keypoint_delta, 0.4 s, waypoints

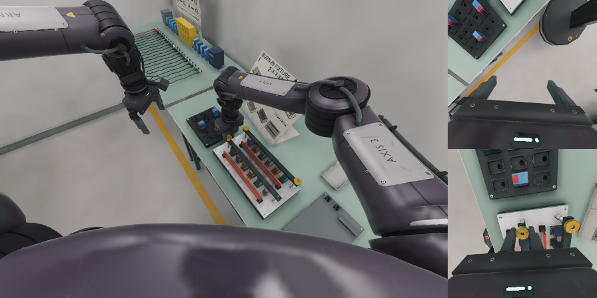R 23 577 437, 0 100 0, 86 1 51, 27. L -250 417 399, 1 100 0, -23 0 -97, 110. Base. Camera 690, 0 84 54, 100 0 0

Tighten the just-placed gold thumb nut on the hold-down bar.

R501501499498500527502500476 L500500500499500500499500500 B500500500
